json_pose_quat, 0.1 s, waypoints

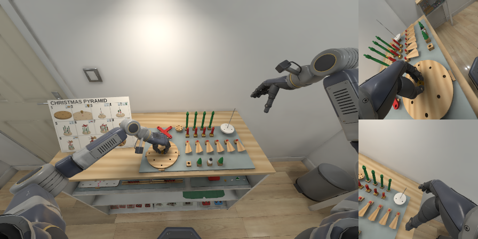R 569 -357 313, 0 17 -98, 100 -1 0, 96, tips 15 -12 123, 21 106 124, 4 106 125, -13 107 122, -28 104 102. L 487 96 45, 1 -1 -100, -25 97 -1, 11, tips 15 -34 124, 25 -58 126, 6 -60 125, -10 -43 56, -22 -42 51. Base. Camera 118 0 614, 74 1 -67, 1 -100 0
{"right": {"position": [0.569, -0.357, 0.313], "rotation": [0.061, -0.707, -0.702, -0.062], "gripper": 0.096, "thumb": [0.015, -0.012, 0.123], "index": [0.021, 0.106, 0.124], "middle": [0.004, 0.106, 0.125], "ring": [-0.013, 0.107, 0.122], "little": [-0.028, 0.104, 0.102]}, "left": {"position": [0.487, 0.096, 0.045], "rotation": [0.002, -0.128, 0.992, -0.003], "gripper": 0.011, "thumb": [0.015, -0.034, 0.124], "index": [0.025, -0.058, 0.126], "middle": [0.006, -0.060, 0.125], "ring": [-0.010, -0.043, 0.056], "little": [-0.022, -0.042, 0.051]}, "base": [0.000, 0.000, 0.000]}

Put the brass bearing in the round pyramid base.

{"right": {"rotation": [0.061, -0.707, -0.702, -0.060]}, "left": {"position": [0.487, 0.095, 0.045], "rotation": [0.000, -0.129, 0.992, -0.003], "gripper": 0.000, "thumb": [0.017, -0.045, 0.121], "index": [0.023, -0.051, 0.123], "middle": [0.006, -0.057, 0.124], "little": [-0.021, -0.042, 0.051]}}
